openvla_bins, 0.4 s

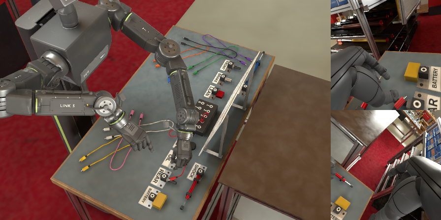R -87 115 1198, 3 62 78, 88 35 -31, 61, tips 13 -11 103, 13 89 104, 5 37 63, -9 34 56, -18 32 50. L 33 219 1445, -38 74 55, -25 -66 71, 12, tips 13 -22 104, 12 -56 105, 5 -37 62, -8 -34 55, -18 -33 50. Base. Camera 1381, -3 -63 -78

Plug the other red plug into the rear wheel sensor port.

128 128 128 128 128 128 192 128 128 128 128 128 128 128 128 128 128 128 128 128 128 128 134 129 128 109 80 130 39 128 128 128 128 128 128 128 128 128 128 128 128 128 128 128 128 128 128
